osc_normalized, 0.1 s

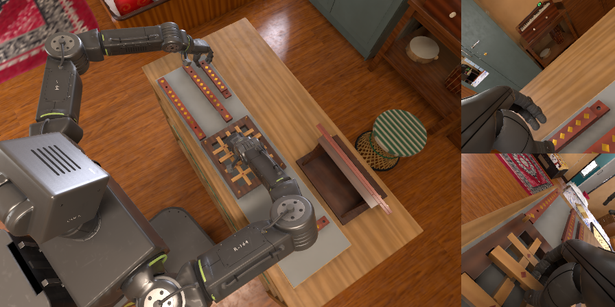R 490 30 54, 11 -8 -99, 14 99 -6, 10, tips 12 27 105, 18 50 103, 3 50 103, -8 34 55, -18 33 50. L 614 340 156, 0 0 -100, -99 14 0, 22, tips 12 -22 105, 19 -57 105, 5 -56 105, -8 -34 55, -17 -33 50. Base. Camera 215 -252 1041, 24 27 -93, 74 -68 -1

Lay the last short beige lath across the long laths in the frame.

[0.000, 0.000, -0.004, 0.000, 0.000, 0.000, 1.00, 0.000, 0.000, 0.000, 0.000, 0.000, 0.000, 0.000, 0.000, 0.000, 0.000, 0.000, 0.000, 0.000, 0.000, 0.000, 0.000, 0.000, 0.000, 0.000, 0.000, 0.000, 0.45, 0.000, 0.000, 0.000, 0.000, 0.000, 0.000, 0.000, 0.000, 0.000, 0.000, 0.000, 0.000, 0.000, 0.000, 0.000, 0.000, 0.000, 0.000]
